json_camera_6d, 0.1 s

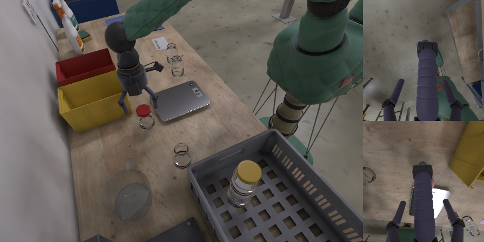R -141 -58 701, 6 63 77, -94 -23 26, 102. L 765 -16 409, 6 62 78, -91 36 -22, 102. Camera 1520, -6 -63 -78
{"right": {"position": [-0.141, -0.058, 0.701], "rotation": [-0.346, 0.740, -0.577, -0.936, -0.232, 0.265], "gripper": 0.102}, "left": {"position": [0.765, -0.016, 0.409], "rotation": [0.416, 0.694, -0.587, -0.908, 0.359, -0.218], "gripper": 0.102}}

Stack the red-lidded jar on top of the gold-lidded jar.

{"right": {"position": [-0.144, -0.058, 0.707], "rotation": [-0.347, 0.739, -0.577, -0.936, -0.236, 0.260], "gripper": 0.102}, "left": {"position": [0.765, -0.016, 0.409], "rotation": [0.416, 0.694, -0.588, -0.908, 0.358, -0.219], "gripper": 0.102}}
